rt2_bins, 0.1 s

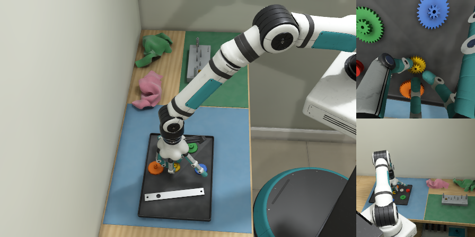R 470 474 33, 0 0 -100, 14 99 0, 25, tips 0 -21 146, 111 -36 131, 12 17 146, -12 17 146, -110 -36 132. Camera -72 1106 1307, 40 -49 -78, -80 -60 -3

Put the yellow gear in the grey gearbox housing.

0 128 128 127 128 128 128 214 128 128 128 128 128 128 128 128 128 128 128 128 128 128 128
